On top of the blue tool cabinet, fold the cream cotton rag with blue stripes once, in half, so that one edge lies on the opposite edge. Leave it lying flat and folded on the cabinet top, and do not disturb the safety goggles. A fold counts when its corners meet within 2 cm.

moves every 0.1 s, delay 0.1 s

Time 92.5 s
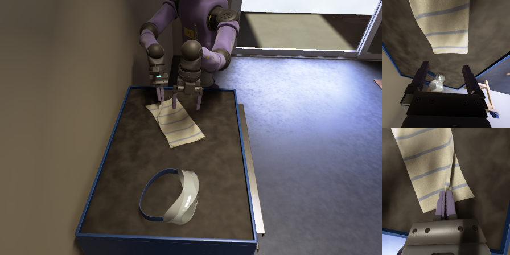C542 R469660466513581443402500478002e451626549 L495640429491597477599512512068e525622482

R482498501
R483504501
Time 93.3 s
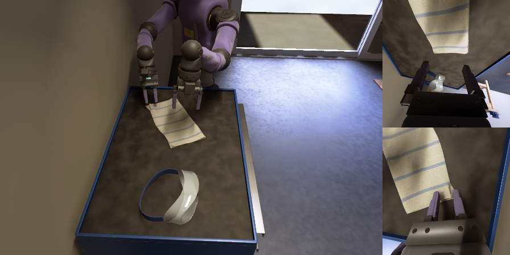C542 R460662465513581443402500478033e450625549 L495640429491597477599512512068e525622482

R503484503500500500515
R504483504
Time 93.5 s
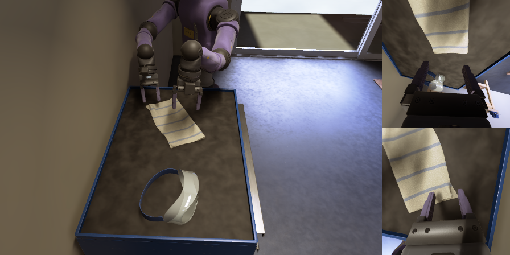C542 R460659465513581443402500478052e450625549 L495640429491597477599512512068e525622482

R505486504
R504491504
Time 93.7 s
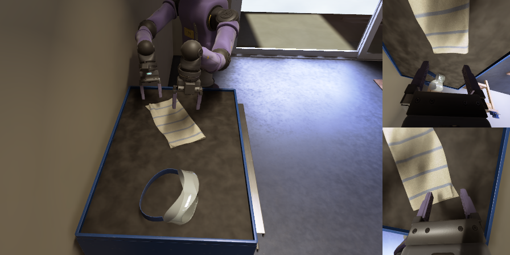C542 R461656465513581443402500478055e450623549 L495640429491597477599512512068e525622482

hold
hold
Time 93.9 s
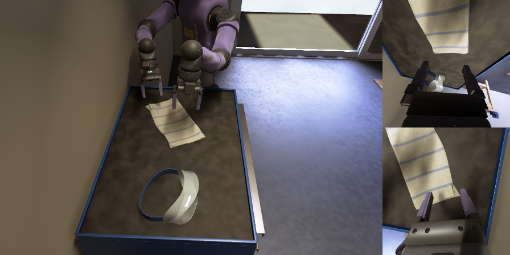C542 R462654465513581443402500478055e449622549 L495640429491597477599512512068e525622482

hold
L493508506500499497492
L484519510500498494500
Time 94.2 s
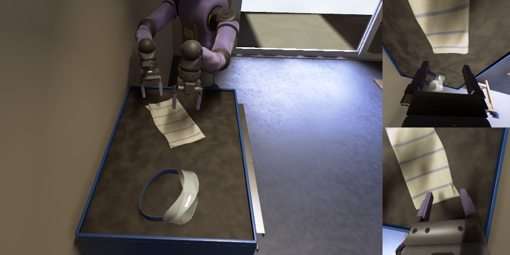C542 R462655465513581443402500478055e449622549 L495640429491597477599512512068e525622482

L479533512499498493500
L480544513499498494500
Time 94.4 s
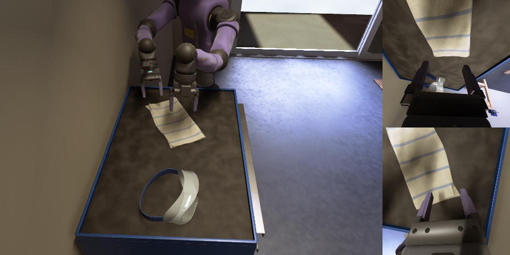C542 R462654465513581443402500478055e449622549 L491644430496597477599507513066e522623483

L487541510500499496492
L495531506500500498500
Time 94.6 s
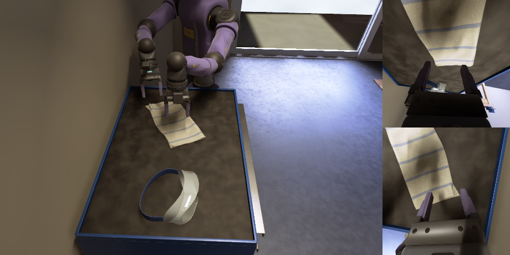C542 R462655465513581443402500478055e449622549 L486654432501597476599502515060e519628485

L499521504
R501499503500500500492 L501514503
